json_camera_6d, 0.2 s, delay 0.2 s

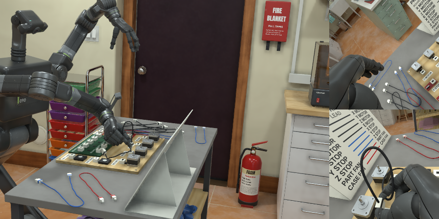R -140 134 1759, 74 67 -4, -22 19 -96, 6, tips 12 32 125, 16 60 126, 6 45 63, -10 44 56, -22 42 50. L -191 -280 1997, -5 97 25, -88 -16 45, 96, tips 15 12 123, 21 -106 124, 4 -106 125, -13 -107 122, -28 -104 102. Base. Camera 1498, 5 -97 -25
{"right": {"position": [-0.140, 0.134, 1.759], "rotation": [0.630, -0.719, -0.292, -0.222, 0.194, -0.956], "gripper": 0.006, "thumb": [0.012, 0.032, 0.125], "index": [0.016, 0.060, 0.126], "middle": [0.006, 0.045, 0.063], "ring": [-0.010, 0.044, 0.056], "little": [-0.022, 0.042, 0.050]}, "left": {"position": [-0.191, -0.280, 1.997], "rotation": [-0.475, 0.193, -0.859, -0.878, -0.163, 0.450], "gripper": 0.096, "thumb": [0.015, 0.012, 0.123], "index": [0.021, -0.106, 0.124], "middle": [0.004, -0.106, 0.125], "ring": [-0.013, -0.107, 0.122], "little": [-0.028, -0.104, 0.102]}, "base": [0.000, 0.000, 0.000]}

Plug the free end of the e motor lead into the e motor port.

{"right": {"position": [-0.140, 0.135, 1.760], "rotation": [0.623, -0.718, -0.310, -0.244, 0.198, -0.949], "gripper": 0.000, "thumb": [0.016, 0.047, 0.121], "index": [0.018, 0.046, 0.122], "middle": [0.006, 0.044, 0.063], "ring": [-0.011, 0.043, 0.056], "little": [-0.022, 0.042, 0.050]}, "left": {"position": [-0.191, -0.280, 1.997], "rotation": [-0.475, 0.193, -0.858, -0.878, -0.163, 0.450], "gripper": 0.096, "thumb": [0.015, 0.012, 0.123], "index": [0.021, -0.106, 0.124], "middle": [0.004, -0.106, 0.125], "ring": [-0.013, -0.107, 0.122], "little": [-0.028, -0.104, 0.102]}, "base": [0.000, 0.000, 0.000]}
